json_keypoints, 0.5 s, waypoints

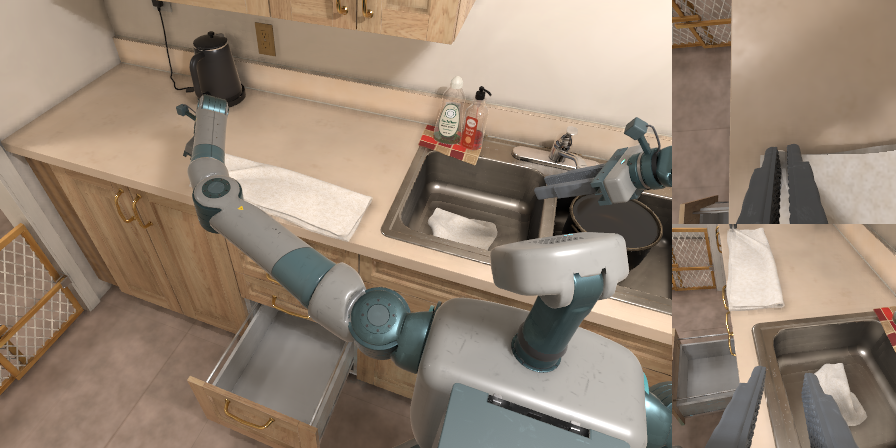R 445 16 1207, 26 72 -64, 94 -34 0, 36. L 476 951 949, -4 44 -90, 100 7 0, 8. Camera -374 130 1834, 65 28 -71, 38 -93 -2
{"right": {"points": [414.2, -70.8, 1283.6, 419.1, 25.3, 1206.7, 471.7, 6.5, 1206.8]}, "left": {"points": [480.7, 899.0, 1056.7, 490.3, 952.4, 948.7, 462.3, 950.4, 948.9]}}

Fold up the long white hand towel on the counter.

{"right": {"points": [414.3, -70.9, 1283.5, 419.2, 25.3, 1206.7, 471.8, 6.4, 1206.7]}, "left": {"points": [474.1, 877.5, 1119.2, 504.1, 923.2, 1009.2, 452.3, 928.4, 1009.6]}}
